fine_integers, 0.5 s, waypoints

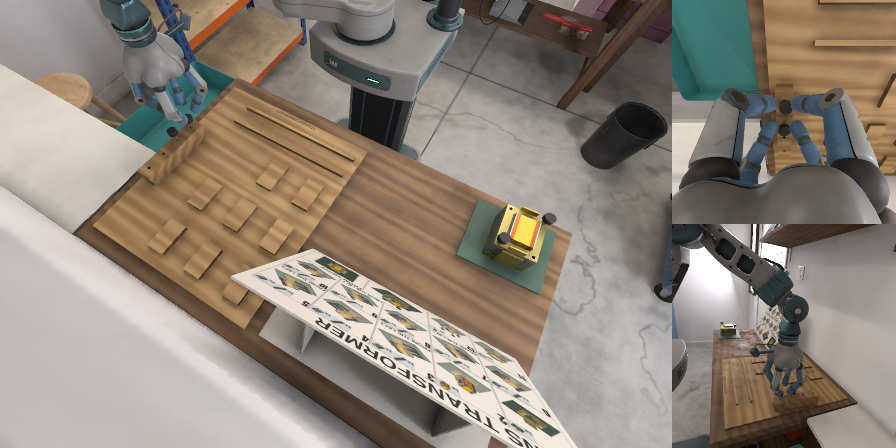R 486 -210 101, 0 0 -100, 71 70 0, 33, tips 0 -26 157, 26 0 157, 0 26 157, -26 0 157. Base. Camera 758 335 617, -37 -21 -91, -51 86 1
48645,-21039,10139,12107,28950,28,3287,0,-2604,15726,2626,0,15701,0,2583,15743,-2599,0,15742,0,0,0

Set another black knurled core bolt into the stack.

48428,-20690,8044,12112,28944,28,3247,0,-2558,15723,2637,0,15697,0,2594,15739,-2565,0,15740,-6,3,0
